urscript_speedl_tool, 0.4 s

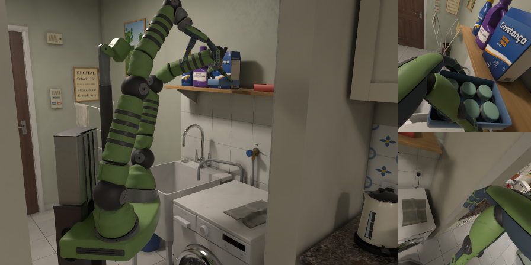R -3 -36 1300, 0 100 0, 100 0 -7, 118, tips 15 -28 141, 23 110 144, 6 110 144. L 138 41 1805, 53 66 54, 73 -3 -68, 109, tips 15 18 144, 23 -104 144, 6 -107 144. Camera 750, 0 19 98, 100 -1 0

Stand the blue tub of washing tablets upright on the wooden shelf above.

speedl(in_tool([0.001, 0.001, 0.000, 0.00, 0.00, 0.00]), a=5) # right
rq_move(0) # right
set_thumb([0.000, 0.000, 0.000]) # right
set_index([0.000, 0.000, 0.000]) # right
set_middle([0.000, 0.000, 0.000]) # right
speedl(in_tool([0.116, 0.040, 0.154, 0.00, 0.00, 0.00]), a=5) # left
rq_move(52) # left
set_thumb([-0.004, 0.000, 0.000]) # left
set_index([0.000, 0.000, 0.000]) # left
set_middle([0.000, 0.000, 0.000]) # left
